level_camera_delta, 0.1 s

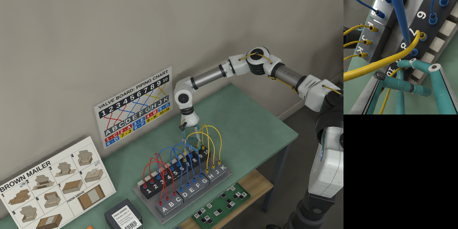R 95 1483 1125, 23 92 -32, -53 40 75, 34, tips 0 53 155, 4 -4 198, -10 5 200. Base. Camera 1565, -1 74 67, 100 2 0

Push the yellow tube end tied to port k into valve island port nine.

R500500500500500500508t500500500i506517500m498506500 B500500500
